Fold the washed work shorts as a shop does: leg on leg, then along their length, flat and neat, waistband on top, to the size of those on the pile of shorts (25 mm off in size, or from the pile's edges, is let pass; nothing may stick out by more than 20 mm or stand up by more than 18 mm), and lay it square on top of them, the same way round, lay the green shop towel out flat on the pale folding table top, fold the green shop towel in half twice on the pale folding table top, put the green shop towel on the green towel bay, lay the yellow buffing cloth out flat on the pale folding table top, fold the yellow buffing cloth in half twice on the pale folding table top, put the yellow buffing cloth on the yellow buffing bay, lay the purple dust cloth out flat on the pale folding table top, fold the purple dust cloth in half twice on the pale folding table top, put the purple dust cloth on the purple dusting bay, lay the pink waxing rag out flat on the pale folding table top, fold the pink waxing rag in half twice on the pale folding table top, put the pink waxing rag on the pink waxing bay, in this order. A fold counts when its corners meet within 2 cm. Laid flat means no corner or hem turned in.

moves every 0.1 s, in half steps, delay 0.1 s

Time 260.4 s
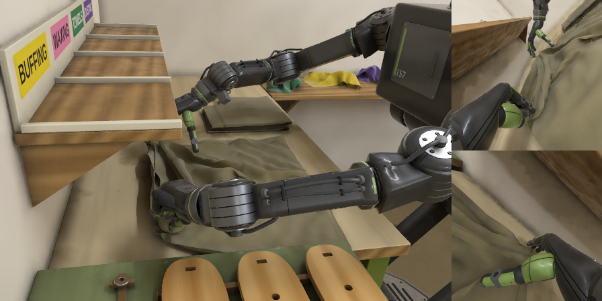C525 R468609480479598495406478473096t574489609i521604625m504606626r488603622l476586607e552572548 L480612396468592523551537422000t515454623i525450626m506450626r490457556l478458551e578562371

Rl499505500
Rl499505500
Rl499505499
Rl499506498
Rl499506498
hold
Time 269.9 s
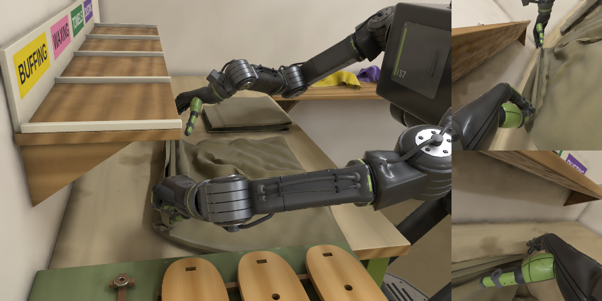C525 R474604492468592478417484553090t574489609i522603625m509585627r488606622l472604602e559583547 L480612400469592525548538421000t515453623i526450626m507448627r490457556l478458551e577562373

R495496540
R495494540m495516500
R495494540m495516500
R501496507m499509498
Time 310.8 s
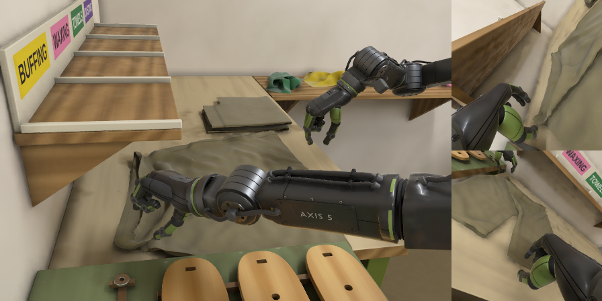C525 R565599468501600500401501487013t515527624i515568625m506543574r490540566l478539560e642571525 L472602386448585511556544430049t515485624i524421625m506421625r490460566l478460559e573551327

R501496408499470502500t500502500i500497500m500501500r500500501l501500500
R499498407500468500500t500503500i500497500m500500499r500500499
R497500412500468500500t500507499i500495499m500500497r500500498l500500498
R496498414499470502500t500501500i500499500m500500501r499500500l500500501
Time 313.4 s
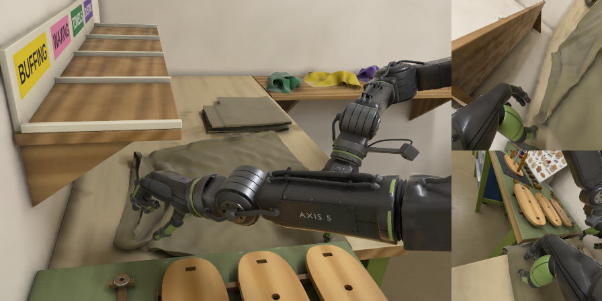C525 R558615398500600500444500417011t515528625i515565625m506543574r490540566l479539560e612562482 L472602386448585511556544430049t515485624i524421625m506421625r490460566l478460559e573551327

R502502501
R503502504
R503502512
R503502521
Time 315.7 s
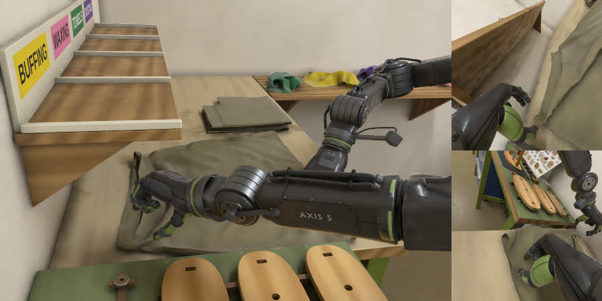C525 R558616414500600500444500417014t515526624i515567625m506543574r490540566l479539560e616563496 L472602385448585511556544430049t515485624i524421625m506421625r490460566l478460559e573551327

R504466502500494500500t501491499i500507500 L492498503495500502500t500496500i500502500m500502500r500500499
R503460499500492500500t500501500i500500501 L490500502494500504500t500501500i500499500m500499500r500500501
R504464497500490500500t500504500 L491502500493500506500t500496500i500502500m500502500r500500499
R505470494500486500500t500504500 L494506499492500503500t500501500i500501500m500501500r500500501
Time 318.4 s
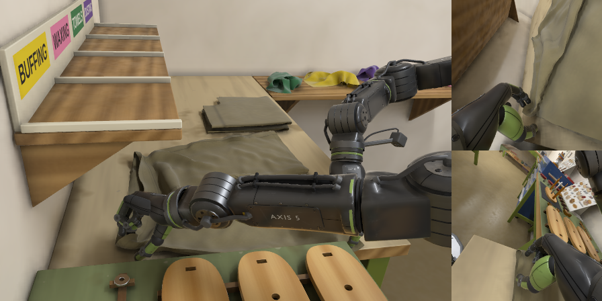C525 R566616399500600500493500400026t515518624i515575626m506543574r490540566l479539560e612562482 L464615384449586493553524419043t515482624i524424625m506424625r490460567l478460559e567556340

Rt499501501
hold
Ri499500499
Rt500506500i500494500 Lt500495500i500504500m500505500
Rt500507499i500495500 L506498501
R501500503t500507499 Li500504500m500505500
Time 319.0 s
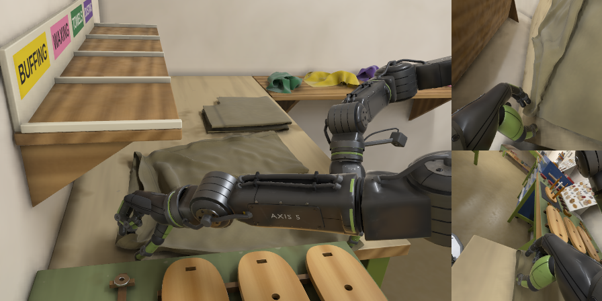C525 R566616399500600500493500400021t515521625i515572625m506543574r490540566l479539560e612562482 L464614385449586493553524419039t515480624i524427625m506427625r490460567l478460559e567556340

Rt500506500i500495500 L505498503t500496500i500504500m500505500
Rt500504500i500495500 L505498503i500504500m500505500
Rt500504500i500494500 Lt500497500i500504500m500505500
Rt500505500i500494500 Lt500496500i500504500m500505500
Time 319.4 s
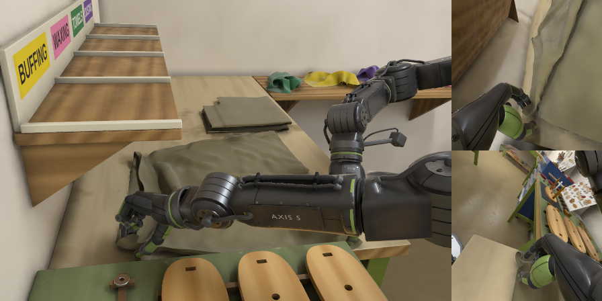C525 R566616399500600500493500400013t515527625i515568626m506543574r490540566l479539560e612562482 L465615385449586493553524419029t515476624i524431625m506432625r490460567l478460559e567556340

Rt500505500i500494500 Lt500496500i500504500m500505500
Rt500505500i501494500 Lt500496500i500504500m500505500
Rt500506500i501493500 Lt500496500i500504500m500505500
Rt500506500i501493500 Lt500496500i500504500m500505500
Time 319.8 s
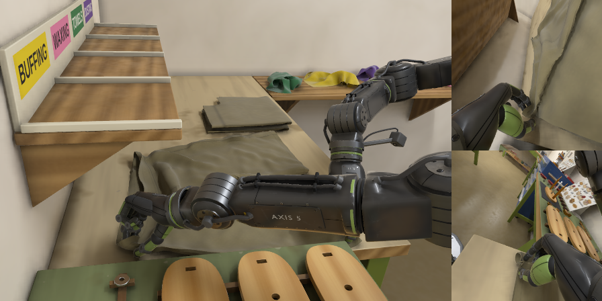C525 R566616399500600500493500400006t515531625i515562626m506543574r490540566l479539560e612562482 L465615385449586493553524419020t515472624i524436625m506439625r490460567l478460559e567556340

Rt500506499i501493499 Lt500496500i500504500m500505500
Rt500507499i501492499 Lt500496500i500505500m500505500
Ri501493499 Lt500496500i500505500m500505500
Rt501505500i501493499 Lt500495500i500505500m500505500
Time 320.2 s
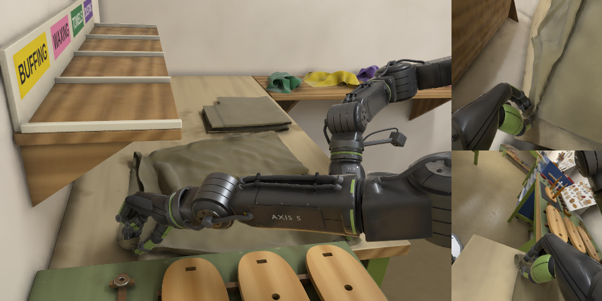C525 R566616399500600500493500400000t515537625i516555626m506543574r490540566l479539560e612562482 L465615385449586493553524419010t515467624i524441625m506445625r490460567l478460559e567556340

Rt501507500i501493498 Lt499495500i500505500m500505500
Rt501506498i501493498 Lt499495500i500505500m500506500
Rt501511496i502488496m500500497r500500498l500500498 Lt500494500i500506500
Rt502513495i503485495r500500497l501500497 Lt500493500i500506499
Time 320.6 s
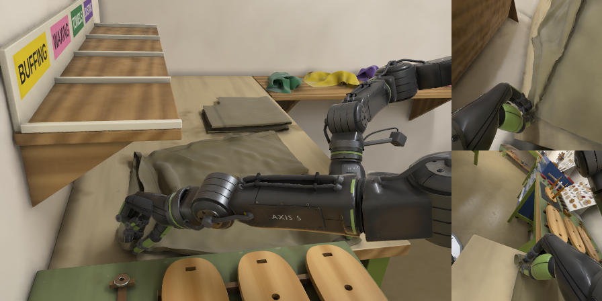C525 R566616399500600500493500400000t514538626i516554626m506543574r490540566l479539560e612562482 L465615385449586493553524419002t515464625i524446626m507449627r490460567l478460559e567556340

Ri502486495m500500497r500500497 Lt500494498i499503499m499505497
Rm500500497r500500497l501501497 Lt500488496i498506498m499508496r500500498
Rm500500497r500500497 Lt500484494i497508497m499510495r500500497l500500497
Rm500500497r500500497l500500498 Lr500500497l501500497
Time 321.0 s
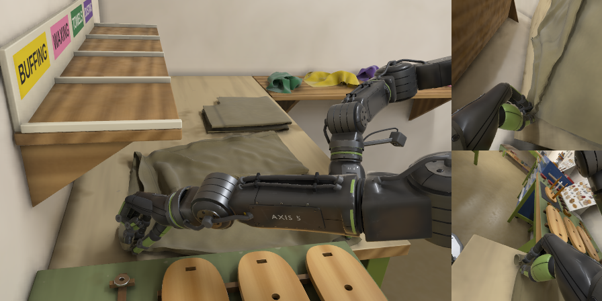C525 R566616399500600500493500400000t514537625i516552626m506543570r490540563l479539556e612562482 L465615385449586493553524419000t515464626i524448626m506449627r490460566l478460559e567556340

Rm500500497r500500497l500500498 Lr500500497
Rm500500497l500500498 Lr500500497l501499498
R502498501m500500497r500501497l500501498 L504494502r500500497l500500498
R504490502m500500497l500501498 L503492504501498503500r500500497l500500498
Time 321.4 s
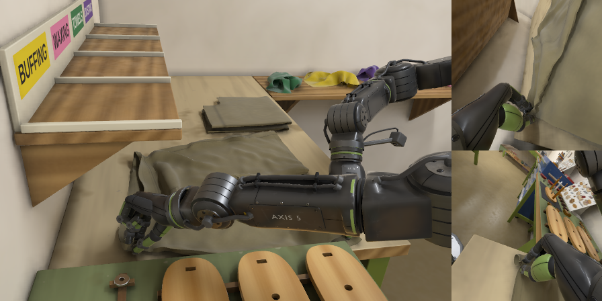C525 R566616399500600500493500400000t514537625i516552626m506543566r490540559l479540553e612562482 L465615385449586493553524419000t516464626i524449626m507450627r490460562l479460556e567556340

R503480504500502500500m500501498 L503488504500496504500r500500497l500500498
R504470506m500501498r499501499l500501499 L503484504500494504500l500499498
R506464505498504499500m500501499 L505482504502492505500r500499498l500499498
R506460505497504501500r500501499 L504480506502492505500r500499498l500499498
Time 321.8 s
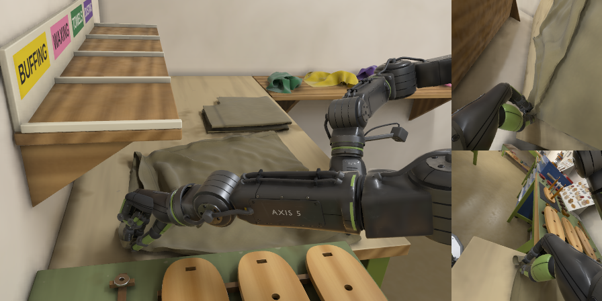C525 R566612400500600501492501400000t514537625i517552626m506544563r490541557l478541552e611560483 L464613385448585492554526420000t515464626i524449626m507450627r490460559l479460553e567554339

R506458505499504502500r500502499 L506480507502492505500
R505460504500504500500 L505480509502492505500r499499499l500499499
R505462503500504500500 L506478507502492505500
R505462503500504500500 L505480504502492505500r500498499
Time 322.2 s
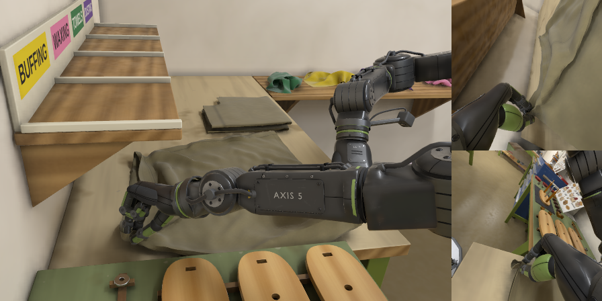C525 R567604401500600500489500401000t514537625i517552626m506545563r490543556l478542551e611556486 L464610386445583490558529424000t515464626i524449626m507450627r490459557l478458551e567552338

R506462505500504500500e494470508 L503480504501492507500
R506462505500504500500e493458510 L502480505501494507500
R506468505500504500500 L502482505502494505500
R505476504 L501484503502496505500
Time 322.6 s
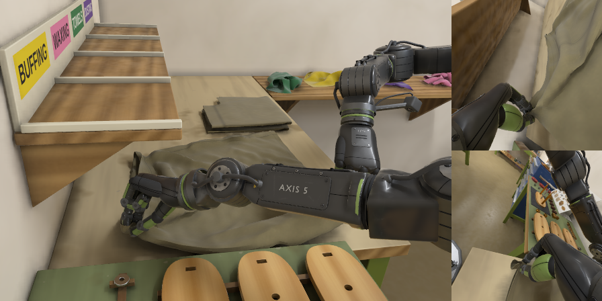C525 R567597402500600500486500401000t514537625i517552626m506545563r490543556l478542551e610550489 L464606387442580488560533427000t515464626i524449626m507450627r490457556l478458551e569556336

R503486504 L501492503501498503500
R504492502 L502494501
hold
hold
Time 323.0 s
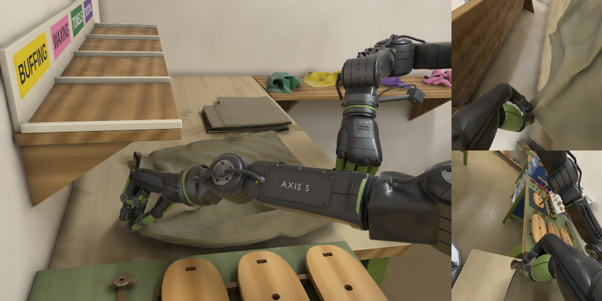C525 R568594402500600500485500401000t514537625i517552626m506545563r490543556l478542551e610548490 L464604387441580487561534429000t515464626i524449626m507450627r490457556l478458551e569557336

hold
R506484501500502500500e496486498 L505492504499498502500
R506470501 L506488511498494504500
R508458502500504500500 L507484519500492504500
R508450502500504500500e498460504 L507478523499490506500
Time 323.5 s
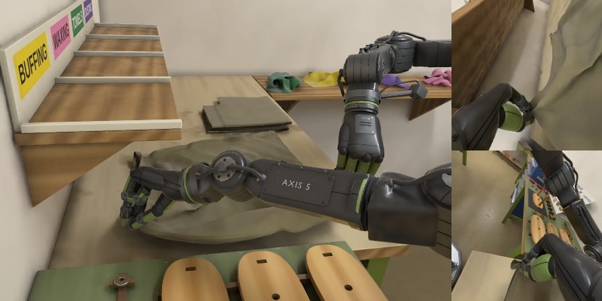C525 R568591402500600500484500401000t514537625i517552626m506545563r490543556l478542551e609545490 L464603388440579486562535430000t515464626i524449626m507450627r490457556l478458551e569558336

R509450504500504500500e497444505 L505480527498490508500
R507454508500504500500 L504484529499492506500
R506462520500506500500 L506490525498494504500
R503462532500506500500 L505482527498496504500
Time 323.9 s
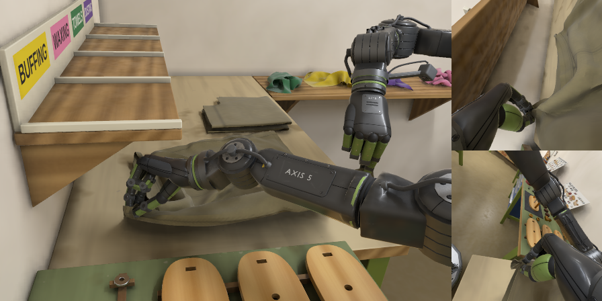C525 R569580403500600500480500402000t514537625i517552626m506545563r490543556l478542551e610535493 L464600393438576481566537435000t515464626i524449626m507450627r490457556l478458551e569562340

R500470547500506500500 L508488530499496502500e493498519
R499474555500504500500 L507488528
R498482547500504500500 L507492523499498502500
R499490535 L508498517
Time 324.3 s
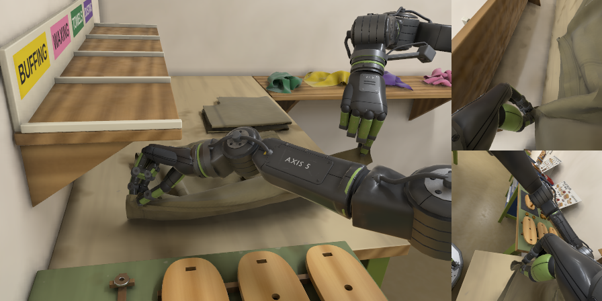C525 R569575412500600500477500403000t514537625i517552626m506545563r490543556l478542551e612533499 L465598398437575479567538436000t515464626i524450626m507450627r490457556l478458551e568562342

R500494518 L506498507
hold
hold
hold
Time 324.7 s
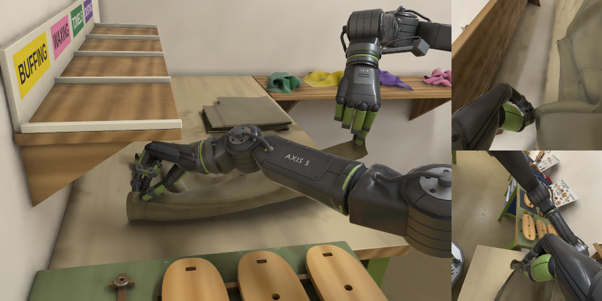C525 R568574416500600500476500403000t514537625i517552626m506545563r490543556l478542551e613533502 L466598401437575479567538436000t515464626i524450626m507450627r490457556l478458551e568563343

hold
L502498501
L502498501
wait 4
B503496500
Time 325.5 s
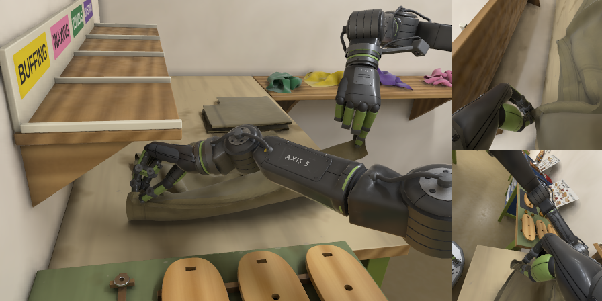C525 R568574416500600500476500403000t514537625i517552626m506545563r490543556l478542551e613533502 L465598401437575479567538436000t515464626i524450626m507450627r490457556l478458551e568563343

B510488500
B519477500
B527467500
B533459500
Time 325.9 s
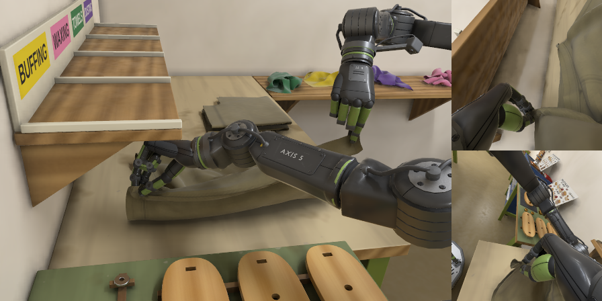C525 R566574424500600501476501403000t514537625i517552626m506545563r490543556l478542551e612533509 L464598408437575479567538436000t515464626i524450626m507450627r490457556l478458551e566563350

B537455500
B540452500
B540451501
B538454501
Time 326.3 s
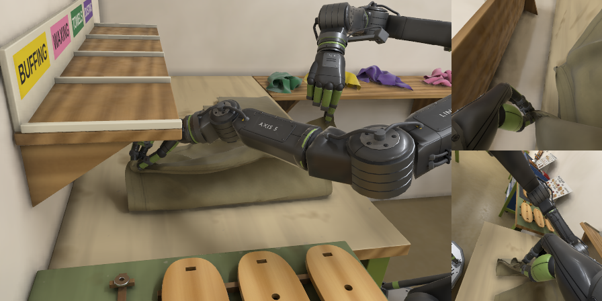C525 R559574453500600500476500403000t514537625i517552626m506545563r490543556l478542551e605533539 L457598437437575478567538436000t515464626i524450626m507450627r490457556l478458551e559563380

B534459500
B529465500
B522473500
B513484500
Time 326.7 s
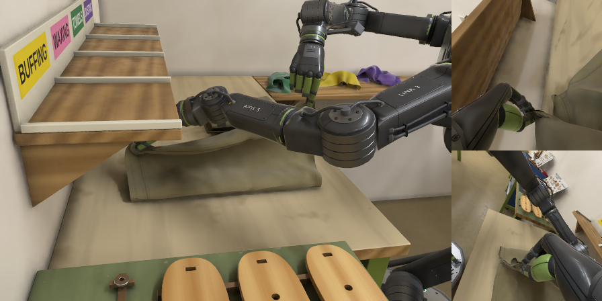C525 R555574471500600500476500403000t514537625i517552626m506545563r490543556l478542551e601533555 L452598455437575478567538436000t515464626i524450626m507450627r490457556l478458551e555563396

hold
hold
hold
hold
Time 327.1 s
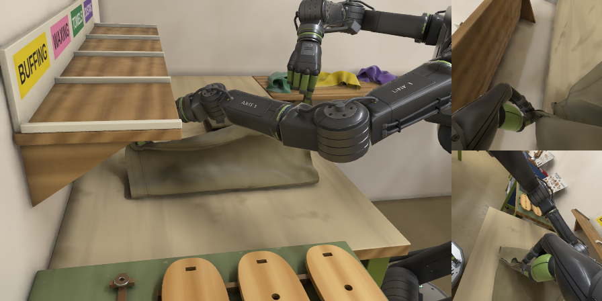C525 R555574474500600500476500403000t514537625i517552626m506545563r490543556l478542551e599533560 L452598458437575478567538436000t515464626i524450626m507450627r490457556l478458551e554563401

hold
hold
hold
hold
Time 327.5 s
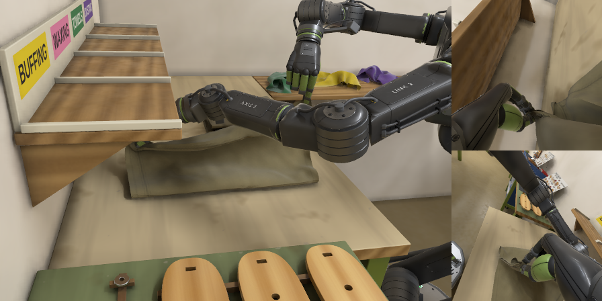C525 R554574474500600500476500403000t514537625i517552626m506545563r490543556l478542551e600533560 L452598459437575478567538436000t515464626i524450626m507450627r490457556l478458551e554563401

hold
hold
hold
hold
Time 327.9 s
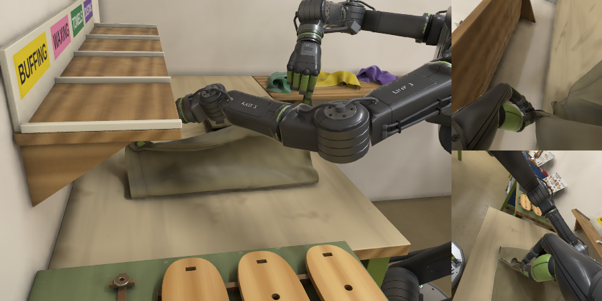C525 R554574474500600500476500403000t514537625i517552626m506545563r490543556l478542551e600533560 L452598458437575479567538436000t515464626i524450626m507450627r490457556l478458551e554563401

R501500512497500501500 L503496504
R501502522495500502500 L502496505
R500508533492498503500 L500496509
R498514541490498502500 L500498513499502497500
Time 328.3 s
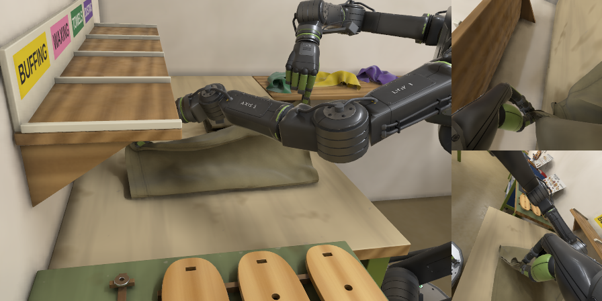C525 R554574477499600498476497403000t514537625i517552626m506545563r490543556l478542551e601534563 L452598459437575479567538436000t515464626i524450626m507450627r490457556l478458551e554563402

R496518547488498501500 L501500516
R495520548488498503500 L501500516
R495522548488498503500 L499500515501500498500
R497524545488496503500 L499502515
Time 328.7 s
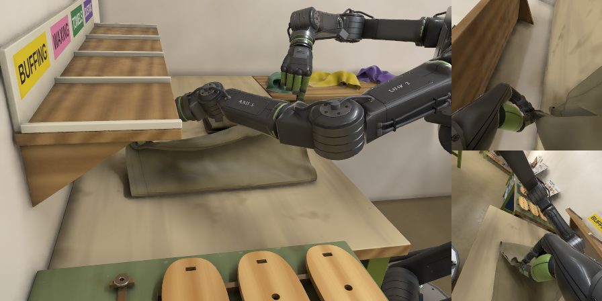C525 R552580488497599488478487403000t514537625i517552626m506545563r490543556l478542551e607544572 L451599462439576479567536435000t515464626i524450626m507450627r490457556l478458551e553563405

R495526544488496503500 L500504513499502497500
R493530543488498503500 L500506513499502497500
R494532541488498503500 L498506514500502496500
R496534542488496503500e522536515 L499510515501502494500
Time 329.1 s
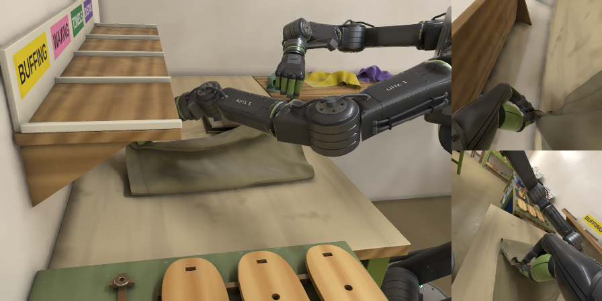C525 R550585495496598479480479404000t514537625i517552626m506545563r490543556l478542551e611551576 L451600465440577479567535435000t515464626i524450626m507450627r490457556l478458551e552563407

R494536541488496503500 L500510513500500496500
R496540538488496503500 L500510513500500496500
R497542534488496501500 L499510513500502496500
R498542532486496502500 L499512511501502494500
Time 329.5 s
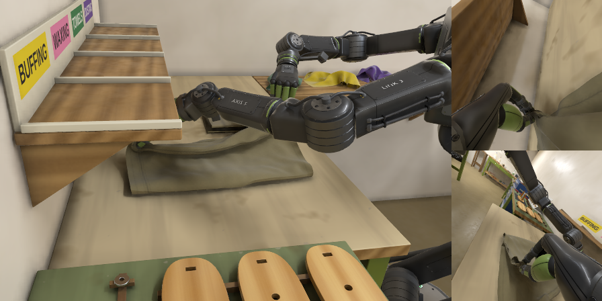C525 R549594503495595470484470406000t514537625i517552626m506545563r490543556l478542551e616559579 L450603468443580480568532434000t515464626i524450626m507450627r490457556l478458551e551563411

R499546530486496502500 L500516509500502491500
R499548530486496502500 L501516507500502491500
R499544526486496502500 L502518505500502491500
R500538520488496503500e505524489 L504520506500502491500
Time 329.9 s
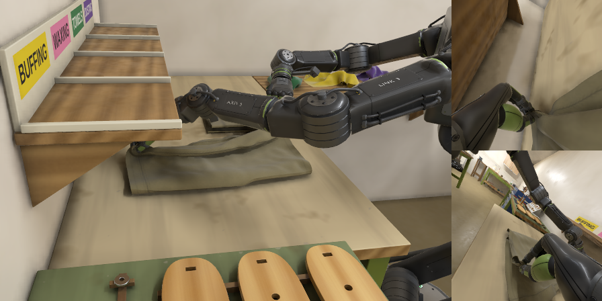C525 R548605510494591458487458410000t514537625i517551626m506545563r490543556l478542551e621571577 L450608470449584481569527433000t515464626i524450626m507450627r490457556l478458551e550562416

R500530513490498502500 L504516506501502494500
R500522509493498501500 L505512504500500496500
R502510505
L504500502501500498500
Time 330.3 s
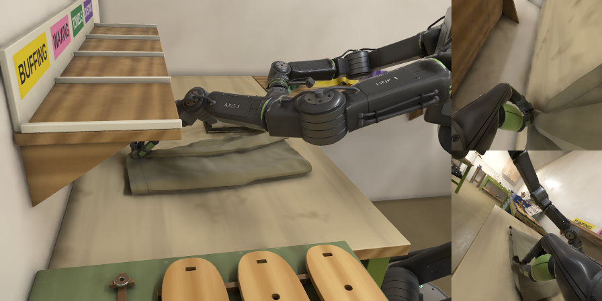C525 R547610512494588453490453412000t514537625i517551626m506545563r490543556l478542551e621573576 L450612470452585481570524433000t515464626i524450626m507450627r490457556l478458551e550563417

hold
R502498501
hold
Rt502508497i501494498m500500502r500499502l500500501
Rt501496499i499508500m500498507r500499504l501497503
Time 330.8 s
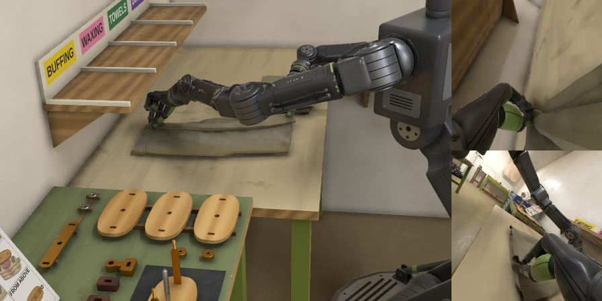C528 R540705702478588458459453422000t514537625i517551626m506545563r490543556l478542551e631668735 L434706698449586500541524412000t515464626i524450626m507450627r490457556l478458551e509657613

R504496500t501489499i498517500m500499507r500496507l501498505
Rt501487499i498521500m500500506r500498507l500499504
Rt500490500i499512500m500500505r500499505l500500503
R502498500t500496500r500501503
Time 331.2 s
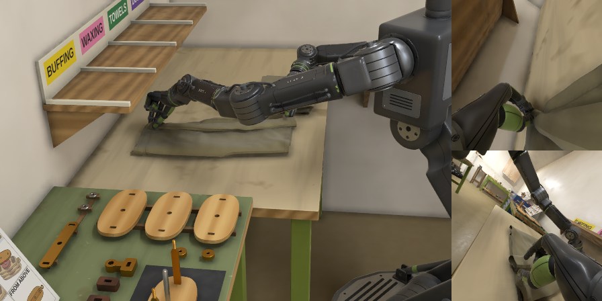C528 R540705702478588459459453422015t515526624i515569626m507544571r490540564l478540556e631668735 L434706698449586500541524412000t515464626i524450626m507450627r490457556l478458551e509657613

Rm500500502r500500502l500500502
Rm500500501
R504498500i500499500l500500502
R504496502
R504496504
hold
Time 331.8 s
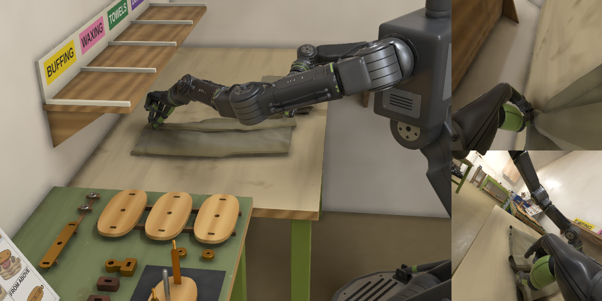C528 R540705702478588459459453422017t515524624i515570626m507543574r490540566l478539559e631668735 L434706698449586500541524412000t515464626i524450626m507450627r490457556l478458551e509657613

R504496502
R502496502
R502496502
hold
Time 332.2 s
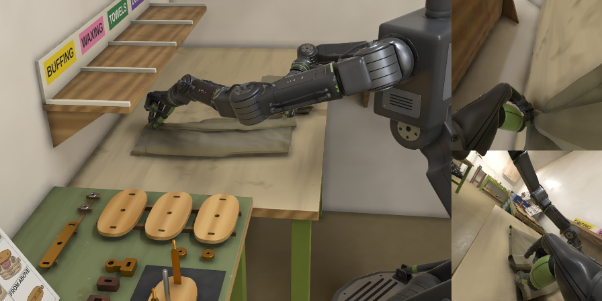C528 R540704703478588459459453422017t515524624i515569626m507543574r490540566l478539559e631668736 L434706698449586499541524412000t515464626i524450626m507450627r490457556l478458551e509657613

hold
R505492508
R507488517502500498500
R508482525504500498500
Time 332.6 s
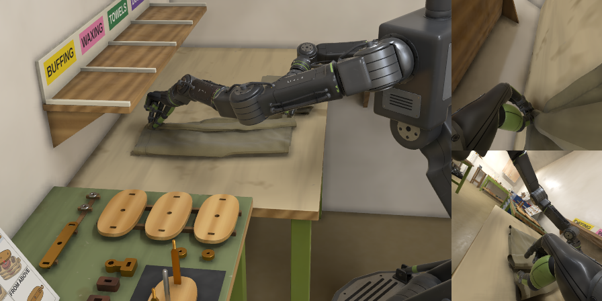C528 R540704704478588459459453422017t515524624i515569626m507543574r490540566l478539559e631667736 L434706698449586499541524412000t515464626i524450626m507450627r490457556l478458551e509657613

R508478529506500496500
R506474523508502497500
R503472512510502495500
R496470504513502493500
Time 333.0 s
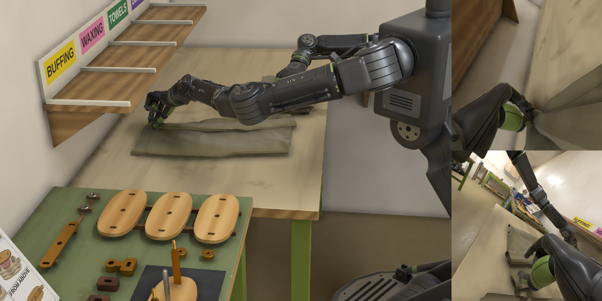C528 R541699709480591464457459420017t515524624i515569626m507543574r490540566l478539559e632664738 L434706698449586499541524412000t515464626i524450626m507450627r490457556l478458551e509657613

R488472497515502491500
R476472494517502491500
R469472492517502491500
R467472485515502493500
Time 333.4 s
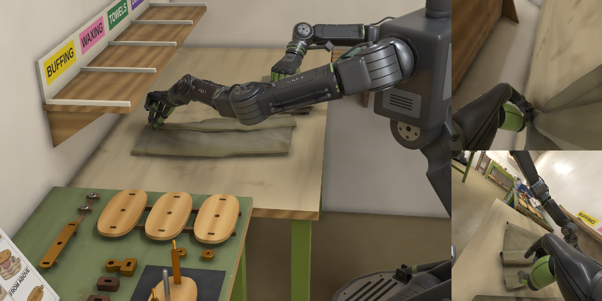C528 R538694709486596474454471416017t515524624i515569626m507543574r490540566l478539559e628657739 L434706698449586499541524412000t515464626i524450626m507450627r490457556l478458551e509657613

R469476482515502493500e459462487
R473480482512502495500
R479482486508502497500
R489492491
